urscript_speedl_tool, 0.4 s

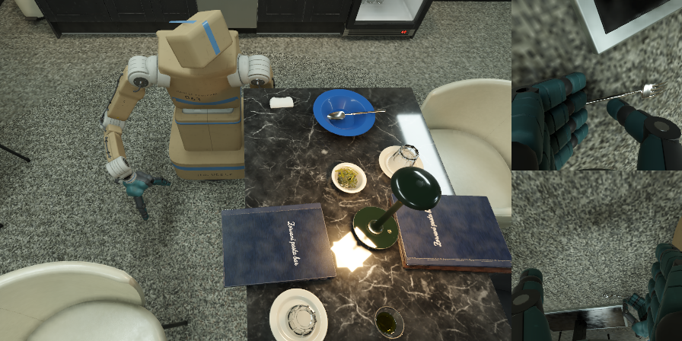R -470 1348 645, 30 95 -8, 22 1 97, 156, tips 0 -96 181, 43 93 184, 14 93 184, -14 93 184, -43 93 184. L 69 1595 727, -14 93 -35, -35 -38 -86, 28, tips 0 29 181, 43 -26 183, 14 -26 183, -14 -26 183, -43 -25 183. Camera 1630, 2 86 51, 100 -2 0

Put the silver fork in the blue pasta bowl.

speedl(in_tool([0.000, 0.000, 0.000, 0.00, 0.00, 0.00]), a=5) # right
rq_move(0) # right
set_thumb([0.000, 0.000, 0.000]) # right
set_index([0.000, 0.000, 0.000]) # right
set_middle([0.000, 0.000, 0.000]) # right
set_ring([0.000, 0.000, 0.000]) # right
set_little([0.000, 0.000, 0.000]) # right
speedl(in_tool([-0.001, 0.047, -0.045, 0.09, -0.05, 0.19]), a=5) # left
rq_move(185) # left
set_thumb([0.000, 0.011, 0.000]) # left
set_index([0.000, -0.008, 0.000]) # left
set_middle([0.000, -0.007, -0.001]) # left
set_ring([0.000, -0.007, -0.001]) # left
set_little([0.000, -0.012, 0.000]) # left
